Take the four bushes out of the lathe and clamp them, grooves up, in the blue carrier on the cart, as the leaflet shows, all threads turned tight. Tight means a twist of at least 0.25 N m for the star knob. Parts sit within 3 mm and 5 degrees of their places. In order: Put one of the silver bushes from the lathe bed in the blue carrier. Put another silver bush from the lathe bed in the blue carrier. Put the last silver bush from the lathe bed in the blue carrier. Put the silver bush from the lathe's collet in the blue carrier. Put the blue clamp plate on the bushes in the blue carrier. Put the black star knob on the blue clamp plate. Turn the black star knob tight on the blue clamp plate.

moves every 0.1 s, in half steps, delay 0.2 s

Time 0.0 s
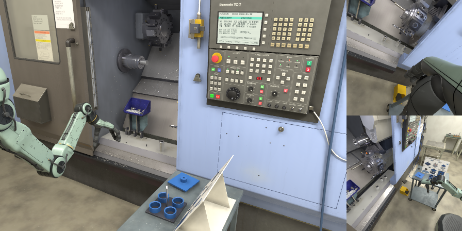C520 R399666607500600500576500565115t519487648i527625649m505626650r484626645e361652512

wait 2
Ri501500500m501500500r500488501
Ri502500500m502500500r500451492
Ri503500500m502500500r502430465
Rm502500500r503441438
Rr504473445
hold
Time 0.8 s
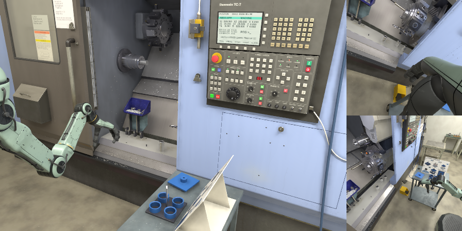C520 R399666607500600500576500565115t519487648i529625649m507626650r483575635e361652512

Rr500500491
Ri500499500
R502500486500498500500t500504501i500494501m500496500
R505500463500496500500t500507501i500491501m500493500
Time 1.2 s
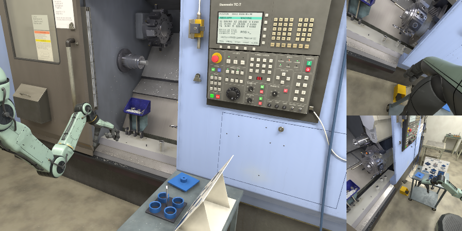C520 R399666607500600500576500565115t519487647i530625649m508626650r487548580e361652512

R507500438499492502500t500510501i500489500m500490500
R509500419499490502500t500510500i500490500m500489500
R509500408499488502500t500510500i500490500m500489500
R509500404497488503500t500505500i500496500m500495500
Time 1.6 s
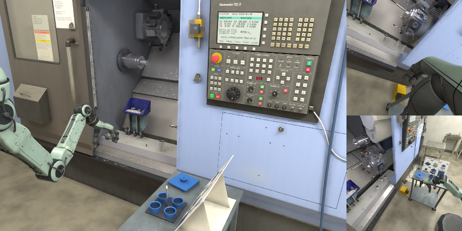C520 R400666600500600500574500567103t520494649i530615650m508619650r487548580e362656506

R508500401497488503500t500505500i500497500m500495500
R508500401497488501500t500504500m500498500
R508500401497488501500t500515500i500494500m500493499r500500498
R508500401497488503500t500502500i500499500m500498500r499500500
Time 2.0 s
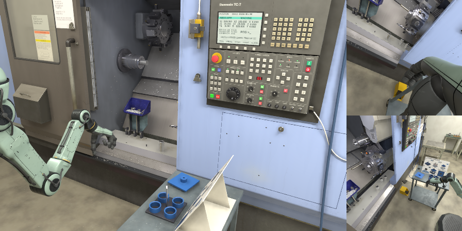C520 R402666579499600500567501574085t520503649i530607650m508609650r487548580e362663491

R508500405497490503500t500507500i500496500m500495500r500500499
R505500411496490500500t500494500i500502500m500501501r500500501
R503498427496492500500m500501500
R502498444497494501500
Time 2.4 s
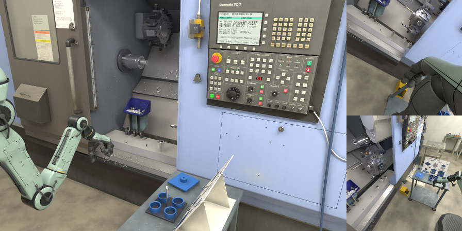C520 R403666557498600499561502579073t520511649i530603650m508604650r486548579e360668477

R503500467497496501500
R501502487
hold
hold
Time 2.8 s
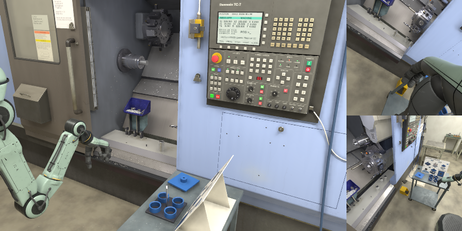C520 R404665545498600498557503582079t520507649i530605650m508605650r487548579e358669469

hold
B500500503
B500500510
B500500519
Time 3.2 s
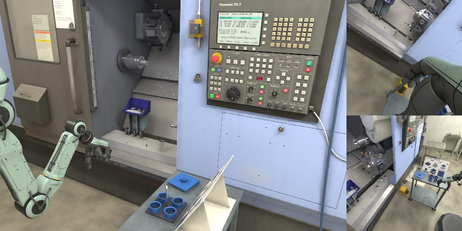C520 R404666544498600497557504582079t520507649i530605650m508605650r487548579e358669470

B500500529
B500500538
R497500501 B500500545
B500500551
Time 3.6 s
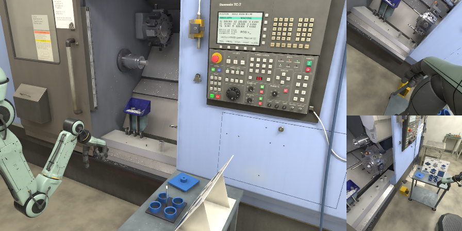C520 R398666548498600497552504585079t520507649i530605650m508605650r487548579e356669471

B500500557
B500500561
B500500563
B500500564
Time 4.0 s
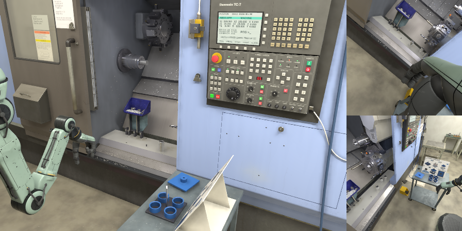C520 R381666557499600497539504592079t520507649i530605650m508605650r487548579e352669474

B500500563
B500500561
B500500557
B500500553
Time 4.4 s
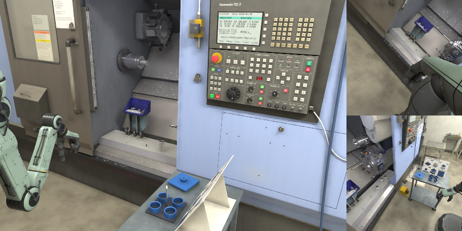C520 R357666564499600496520504598079t520507649i530605650m508605650r487548579e345669477

B500500546
B500500539
B500500530
B500500521
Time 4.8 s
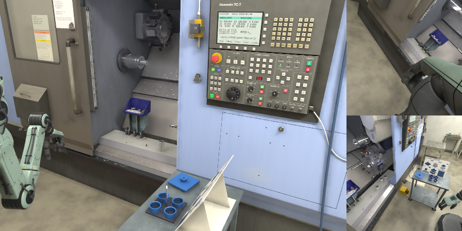C520 R337666567500600496504504600079t520507649i530605650m508605650r487548579e339669479

R502500501 B500500512
B501500504
B503500500
R502500501 B507500499
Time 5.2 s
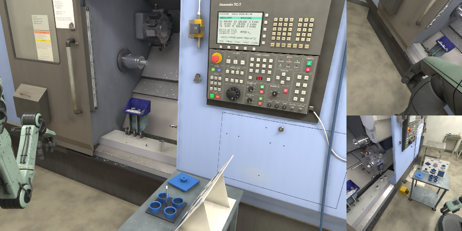C520 R328666567500600496497504600079t520507649i530605650m508605650r487548579e336669479

R502500501 B512500499
B517500499
B521500500
B525500500
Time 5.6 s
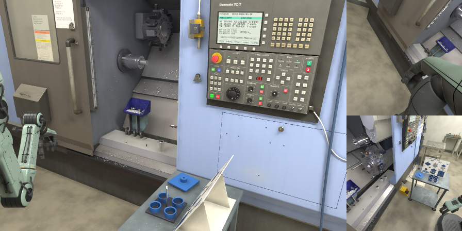C520 R329665569500600497497503600079t520507649i530605650m508605650r487548579e337669482

B529500500
B532500500
B536500500
B540500500
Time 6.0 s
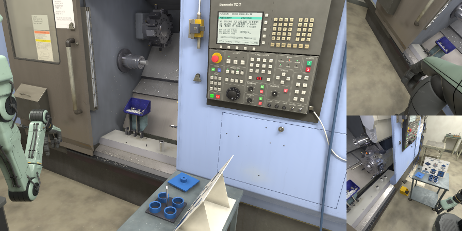C520 R332666580500600496497504600079t520507649i530605650m508605650r487548579e339669493

B543500500
B546500500
B550500500
B553500500
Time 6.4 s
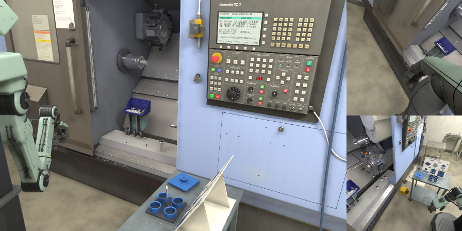C520 R335666597500600496497504600079t520507649i530605650m508605650r487548579e343669510

B555500500
B556500500
B559500500
B561500500
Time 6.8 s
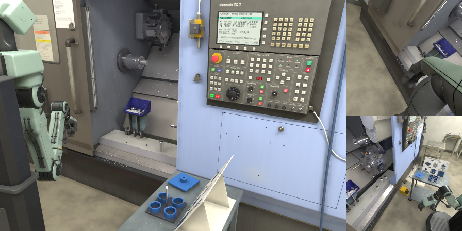C520 R341666619500600496497504600079t520507649i530605650m508605650r487548579e348669532

B563500500
B564500499
B565500499
B566500500
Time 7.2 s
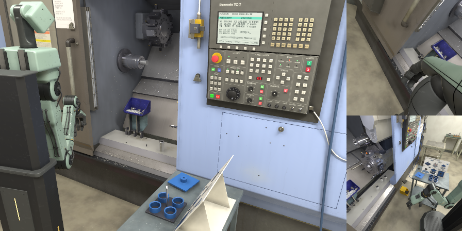C520 R347666645500600496497504600079t520507649i530605650m508605650r487548579e354669558

B567500500
B567500500
B566500500
B566500500
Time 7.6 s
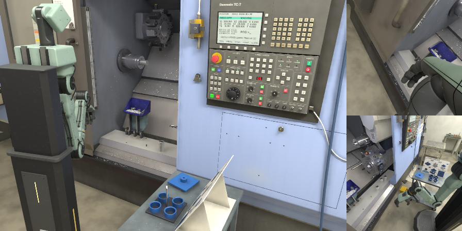C520 R354666674500600496497504600079t520507649i530605650m508605650r487548579e361669587

B566500500
B565500500
B563500500
B562500500
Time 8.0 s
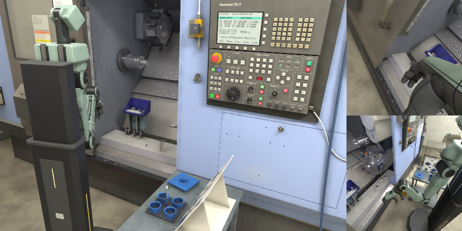C520 R360666702500600496497504600079t520507649i530605650m508605650r487548579e368669615

B561500500
B559500500
B557500500
B554500500
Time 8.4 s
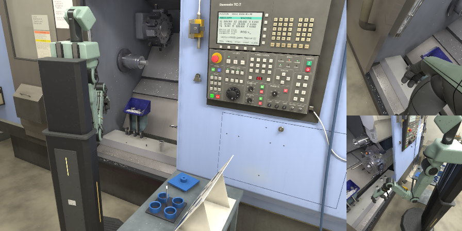C520 R367666729500600496497504600079t520507649i530605650m508605650r487548579e374669642

B551500500
B548500500
B545500500
B542500500
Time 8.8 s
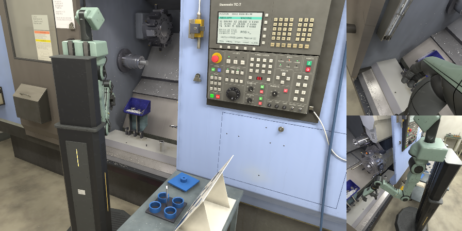C520 R372666753500600496497504600079t520507649i530605650m508605650r487548579e380669665

B539500500
B535500500
B531500500
B527500500
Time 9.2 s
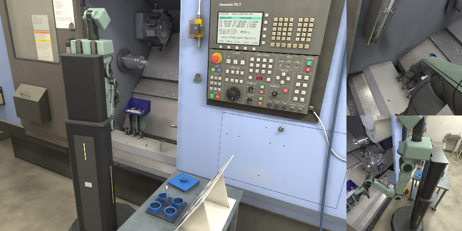C520 R376666771500600496497504600079t520507649i530605650m508605650r487548579e384669684

B523500500
B519500500
B515500500
B511500500
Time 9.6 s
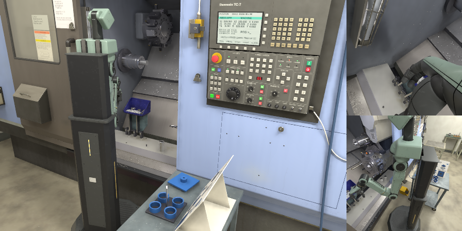C520 R379666783500600496497504600079t520507649i530605650m508605650r487548579e387669696

B507500500
B503500499
B500500494
B499500485
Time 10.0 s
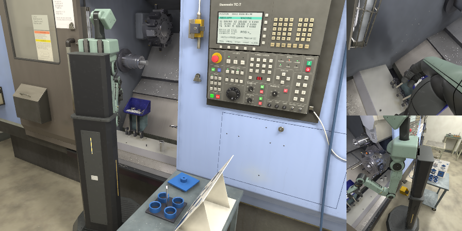C520 R380666788500600496497504600079t520507649i530605650m508605650r487548579e388669701

B500500475
R502500501 B500500466
B500500457
R502500501 B500500450
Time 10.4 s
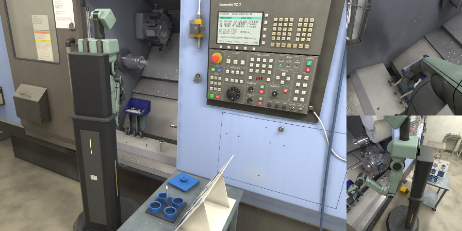C520 R385666788500600496501504600079t520507649i530605650m508605650r487548579e390669701

B500500445
B500500441
R501500498 B500500437
B500500436
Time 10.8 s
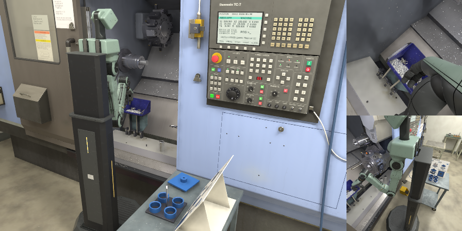C520 R404666787499600496516504599079t520507649i530605650m508605650r487548579e395669700

B500500437
B500500439
B500500442
B500500448
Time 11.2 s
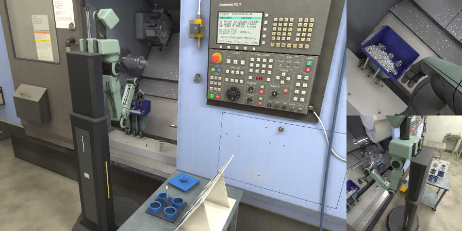C520 R428666780499600497534504594079t520507649i530605650m508605650r487548579e402669697

B500500454
B500500461
B500500470
R499500502 B500500479
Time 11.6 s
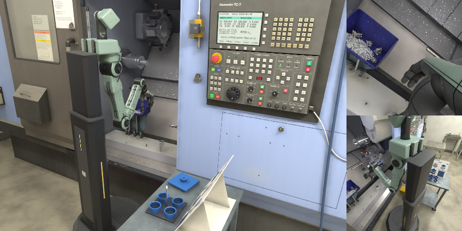C520 R446666771498600497549504587079t520507649i530605650m508605650r487548579e407669693

B500500489
R497500501
hold
hold
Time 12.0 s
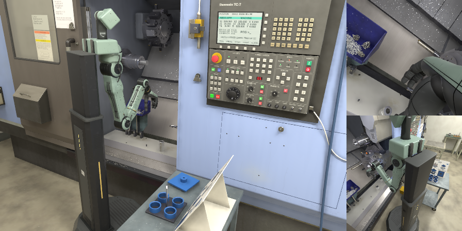C520 R454666767498600497555504583079t520507649i530605650m508605650r487548579e409669692

hold
hold
R500504500
R500518500e500518500
R500534500e501536503
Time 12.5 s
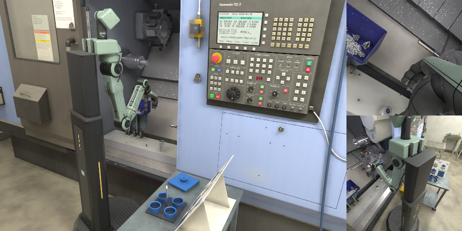C520 R453666767498600497555504583079t520507649i530605650m508605650r487548579e409669691

R500540500e503542503
R500532500e501536503
R500520500e502522501
R500506500
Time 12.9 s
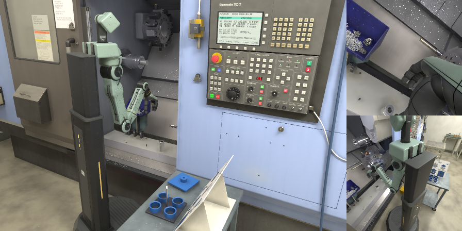C520 R453672767498600497555504583079t520507649i530605650m508605650r487548579e409676691

hold
hold
hold
hold
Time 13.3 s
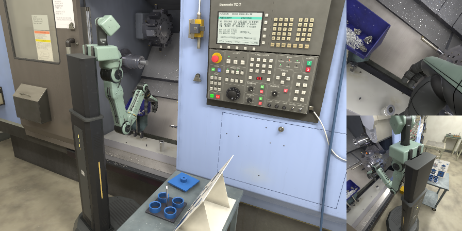C520 R453674767498600497555504583079t520507649i530605650m508605650r487548579e409678692

R508518497500508500500
R517536496500518500500
R523552497500524500500
R528564497500528500500
R530570496499532497500
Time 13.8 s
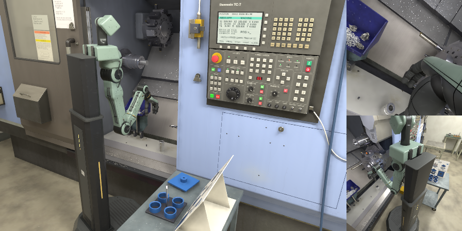C520 R455678767498600497561504580079t520507649i530605650m508605650r487548579e408679689

R531574494499536497500
R530574491501536498500
R530574491501534498500
R531574494502534496500
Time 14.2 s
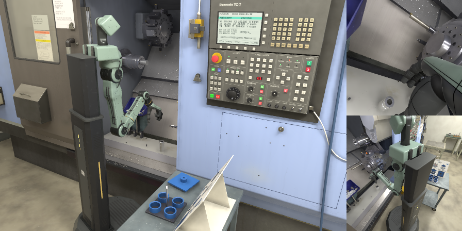C520 R462694766497600497578505563079t520507649i530605650m508605650r487548579e404680683

R531576494500534496500
R528574495500534496500
R528572497502534496500
R527570498502534496500
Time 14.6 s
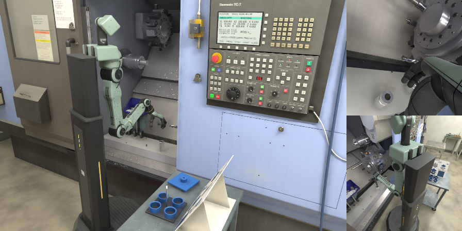C520 R469710764497600497591504541079t520507649i530605650m508605650r487548579e402680680

R526564500502534496500
R520556504502534496500
R514548508502530496500
R509534508502522496500
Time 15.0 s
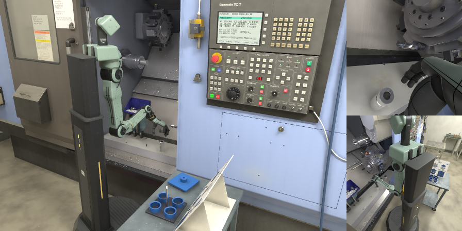C520 R475725764498600499599502516079t520507649i530605650m508605650r487548579e403680682

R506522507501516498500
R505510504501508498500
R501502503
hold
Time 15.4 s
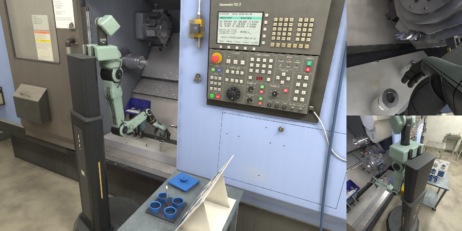C520 R477734765500600500600500497079t520507649i530605650m508605650r487548579e405679687

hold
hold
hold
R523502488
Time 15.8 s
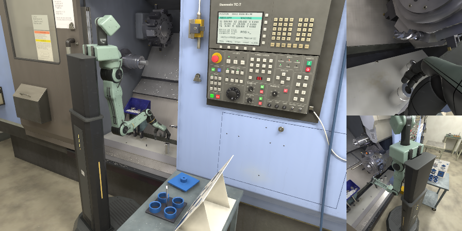C520 R477734765500600500600500496079t520507649i530605650m508605650r487548579e405679687

R545502476
R559508469
R559516469
R536532481500502500500
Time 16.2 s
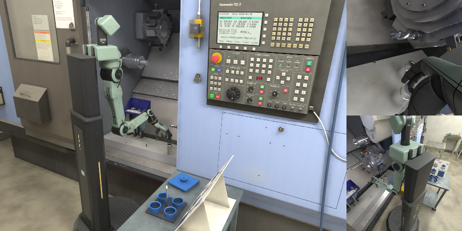C520 R482734763500600500600500497079t520507649i530605650m508605650r487548579e406679687

R513544495
R503544499
R498536499
R497520501
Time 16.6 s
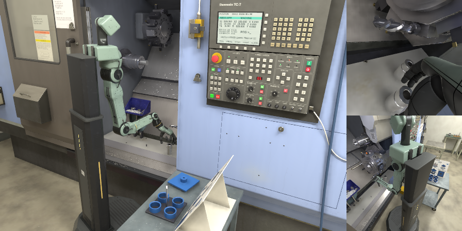C520 R490741759499600500600501496079t520507649i530605650m508606650r487548579e408679687

hold
R500500500
hold
R500496500
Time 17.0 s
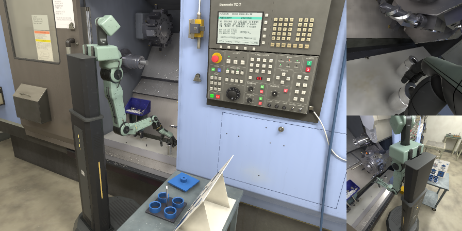C520 R490746759500600500600500496080t520507649i530605650m508606650r487548579e408679688

R500474500
R499452497500498500500m501498501
R494448489500488500500
R490462478500478500500
R488480471500474500500m500500499
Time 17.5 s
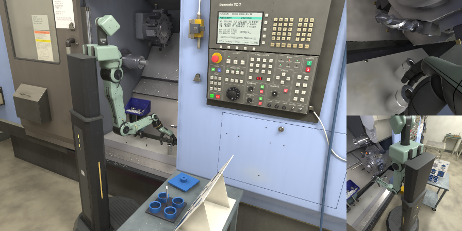C520 R490740758500600500600500496079t520507649i530605650m508606650r487548579e407679687

R489492469500472500500
R489500469500470500500
R489500469500470500500
R487500468500470500500
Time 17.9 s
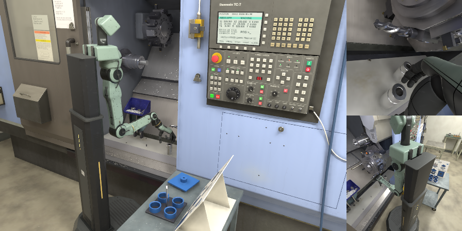C520 R488735753500600500599500515079t520507649i530605650m509604650r487548579e402680679

R487500468500470500500
R487500468500470500500
R487500468500470500500
R487500468499470502500
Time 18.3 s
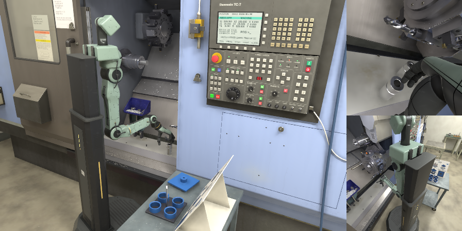C520 R485735746500600500592500538079t520507649i530605650m509605649r487548579e395680673

R489500469500470500500
R489500469500470500500
R489500469500470500500
R487500468500470500500
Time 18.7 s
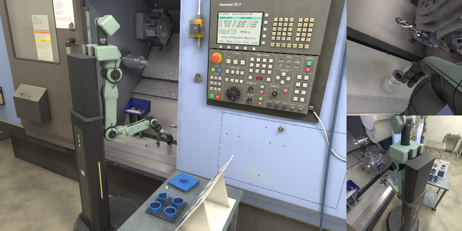C520 R483735739500600500581500559079t520507649i530605650m509605649r487548579e389679670

R487500468499472502500
R487498468499472502500
R488498471500470500500
R488500471500470500500
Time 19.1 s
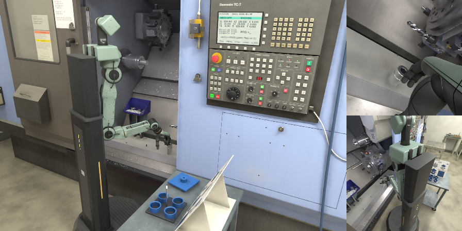C520 R480734732500600500566500575079t520507649i530605650m509605649r487548579e386679670

R489500469500470500500
R489506469499470502500
R490514472499474502500
R494532482499484502500
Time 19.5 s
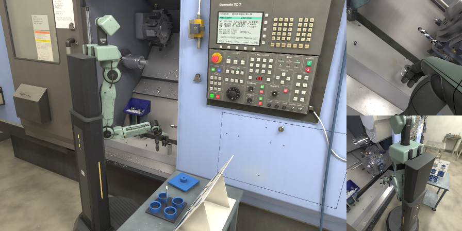C520 R477734726501600501546499589079t520507649i530605650m509605649r487548579e385679672

R498546495
R498546499
R498536499498500499500
R500520500
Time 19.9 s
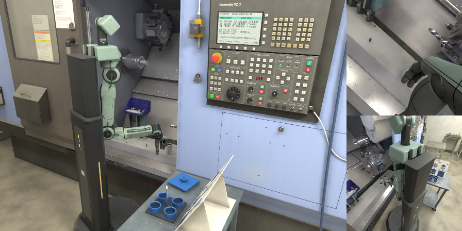C520 R476741722500600501535499594079t520507649i530605650m509605649r487548579e386679673

hold
hold
hold
R506498507500508500500
